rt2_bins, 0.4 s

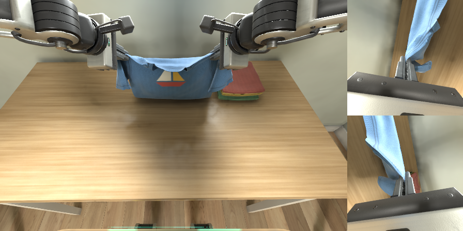R 524 -119 1049, 65 21 -73, 75 0 66, 3. L 524 144 1049, 65 -21 -73, -75 0 -66, 3. Base. Head 0 54. Camera 113 0 1324, 58 0 -81, 0 -100 0

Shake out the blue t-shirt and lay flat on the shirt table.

0 90 128 91 128 135 128 243 90 128 91 128 135 128 242 128 128 128 128 128
